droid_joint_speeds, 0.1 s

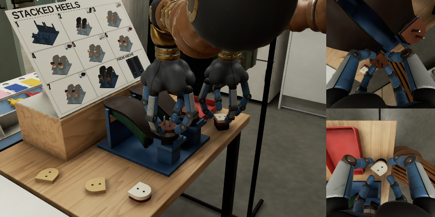R joints 8 -15 16 91 4 -76 -155, 358 -413 56, 0 0 -100, -64 77 0, 64, tips 0 -42 179, 42 0 179, 0 42 179, -42 0 179. L joints -40 9 -11 76 2 -84 136, 420 -153 120, 0 0 -100, -9 -100 0, 44, tips 0 31 179, 31 0 179, 0 -33 178, -31 0 178. Torso joints 802. Camera 59 504 529, 45 -78 -44, -87 -49 -1

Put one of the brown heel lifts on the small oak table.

[0.00, -0.08, -0.03, 0.33, 0.01, -0.25, 0.14, 0.67, 0.000, 0.000, 0.000, 0.000, 0.000, 0.000, 0.000, 0.000, 0.000, 0.000, 0.000, 0.000, 0.00, 0.00, 0.00, 0.00, 0.00, 0.00, 0.00, 0.85, 0.000, 0.000, 0.000, 0.000, 0.000, 0.000, 0.000, 0.000, 0.000, 0.000, 0.000, 0.000, 0.000]
